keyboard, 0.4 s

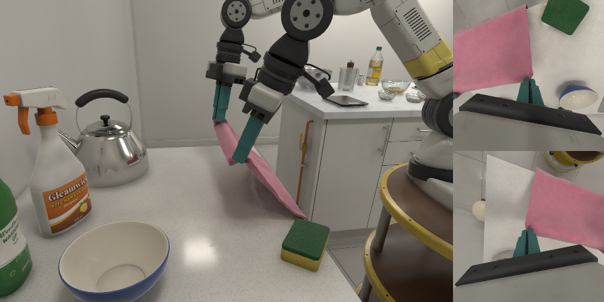R -15 222 785, -14 98 -12, 63 -1 -78, 4. L 33 220 524, -34 93 13, -33 1 -94, 4. Camera 1278, 1 38 93, 100 -3 0

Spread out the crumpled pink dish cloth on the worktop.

R> a66 f49 s10 e11 x4 L> a64 f48 s12 q12
